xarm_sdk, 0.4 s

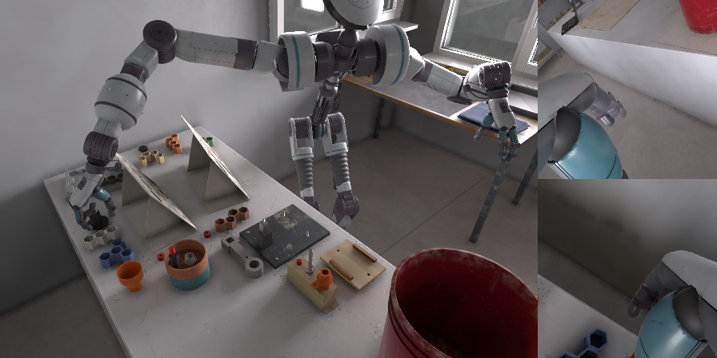R 424 -952 196, -2 14 -99, 49 -86 -13, 38, tips 21 18 153, 22 98 155, 8 54 93. L 490 437 317, 0 0 -100, -100 0 0, 119, tips 21 14 152, 30 -130 154, 6 -130 154. Base. Camera 1459 -571 1028, -79 16 -59, 21 98 -2
right.set_servo_cartesian([424.1, -951.6, 196.2, -172.7, -3.1, 29.4])
right.set_gripper_position(273)
right.move_thumb(21.3, 17.6, 153.2)
right.move_index(21.5, 98.2, 154.8)
right.move_middle(8.5, 54.2, 93.0)
left.set_servo_cartesian([489.5, 436.9, 317.1, -180.0, -0.1, -90.0])
left.set_gripper_position(850)
left.move_thumb(21.4, 13.5, 151.9)
left.move_index(29.9, -129.6, 153.6)
left.move_middle(5.8, -130.1, 154.5)
base.move(0.0, 0.0, 0.0)

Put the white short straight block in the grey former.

right.set_servo_cartesian([358.2, -987.3, 128.9, -171.3, -0.6, 26.2])
right.set_gripper_position(274)
right.move_thumb(21.4, 17.6, 153.1)
right.move_index(21.8, 98.3, 154.5)
right.move_middle(8.5, 54.2, 93.7)
left.set_servo_cartesian([489.6, 436.7, 317.2, -180.0, 0.0, -90.0])
